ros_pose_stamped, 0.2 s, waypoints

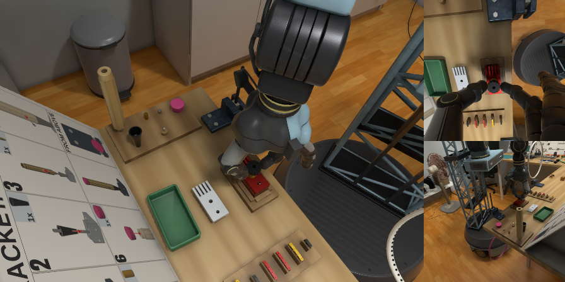R 441 -286 72, 0 0 -100, -87 50 0, 25, tips 0 -26 176, 30 98 175, 0 23 178, -30 95 176. Camera 744 -207 578, -49 -28 -83, -58 81 7
pose: {position: {x: 0.4411, y: -0.2862, z: 0.0719}, orientation: {x: 0.501, y: -0.865, z: 0.001, w: 0.002}}
gripper: {position: 0.0254}
thumb: {thumb_x: 0.0000, thumb_y: -0.0262, thumb_z: 0.1761}
index: {index_x: 0.0303, index_y: 0.0977, index_z: 0.1755}
middle: {middle_x: 0.0000, middle_y: 0.0225, middle_z: 0.1778}
ring: {ring_x: -0.0303, ring_y: 0.0950, ring_z: 0.1756}

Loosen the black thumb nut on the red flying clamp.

pose: {position: {x: 0.4417, y: -0.2863, z: 0.0717}, orientation: {x: 0.314, y: -0.949, z: 0.000, w: 0.002}}
gripper: {position: 0.0344}
thumb: {thumb_x: 0.0000, thumb_y: -0.0312, thumb_z: 0.1751}
index: {index_x: 0.0303, index_y: 0.1137, index_z: 0.1655}
middle: {middle_x: 0.0000, middle_y: 0.0269, middle_z: 0.1778}
ring: {ring_x: -0.0303, ring_y: 0.1150, ring_z: 0.1646}
